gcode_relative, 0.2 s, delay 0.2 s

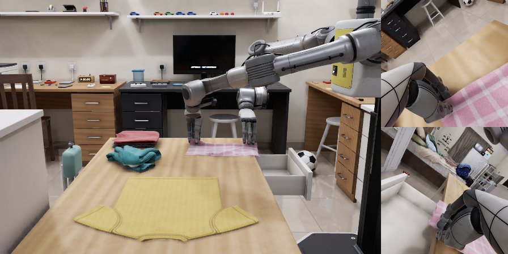R 456 -77 783, 1 28 -96, 4 96 28, 3, tips 17 42 134, 25 61 135, 7 62 135, -11 61 132. L 690 -74 784, -1 22 -98, -4 97 22, 3, tips 17 -42 134, 25 -61 135, 6 -61 135, -11 -61 131. Base. Camera 677 1481 1222, 2 -97 -24, -100 -2 0

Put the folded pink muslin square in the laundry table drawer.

T1 G91 G1 X-1.0 Y-2.4 Z8.8 A0.0 B0.0 C0.0 S13.4
T1 M100 (thumb) -0.3 -1.7 0.0
T1 M100 (index) 0.6 1.9 0.0
T1 M100 (middle) 0.0 1.3 0.1
T1 M100 (ring) 0.0 1.9 0.0
T2 G91 G1 X-0.1 Y-2.9 Z9.3 A0.0 B0.0 C0.0 S14.5
T2 M100 (index) 0.4 -1.8 -0.7
T2 M100 (middle) -0.3 -1.8 -0.2
T2 M100 (ring) 0.0 -2.1 0.0
